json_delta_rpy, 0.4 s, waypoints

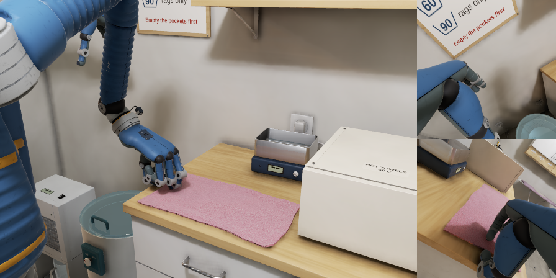R 549 -202 4, 0 -10 -99, 0 -99 10, 14, tips 30 46 176, 32 104 178, 11 70 120, -18 64 106. L 704 193 373, 0 0 -100, -100 0 0, 154, tips 26 17 196, 37 -167 198, 7 -168 200, -22 -169 194. Camera -318 -928 600, 79 50 -36, 53 -85 -1

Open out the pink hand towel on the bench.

{"right": {"position": {"x": -0.1, "y": -0.6, "z": -1.0}, "grip": 0.05, "thumb": {"thumb_x": 0.0, "thumb_y": 5.0, "thumb_z": 0.0}, "index": {"index_x": 0.0, "index_y": -5.0, "index_z": 0.0}, "middle": {"middle_x": -0.1, "middle_y": 0.1, "middle_z": 0.2}, "ring": {"ring_x": 0.0, "ring_y": -0.2, "ring_z": -0.2}}, "left": {"position": {"x": 0.4, "y": -0.6, "z": -0.3}, "rotation": {"roll": 0.1, "pitch": 0.0, "yaw": 0.0}}}
